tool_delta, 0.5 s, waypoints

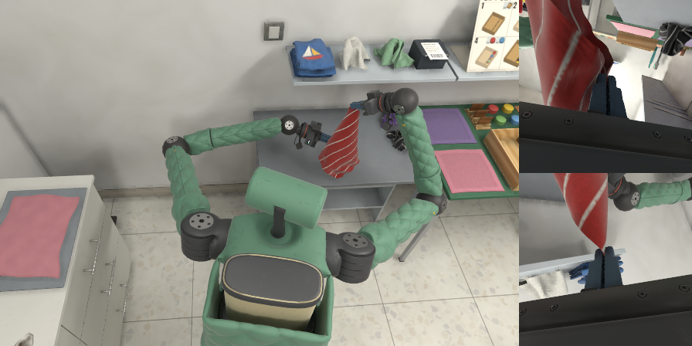R 387 969 1073, -58 61 55, -74 -9 -67, 2. L 361 1216 1114, 95 19 -26, 27 2 96, 2. Base. Camera 2120, 2 79 61, 100 -3 0

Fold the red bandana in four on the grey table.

R511497494513506529498 L500479469496518496502 B500500500
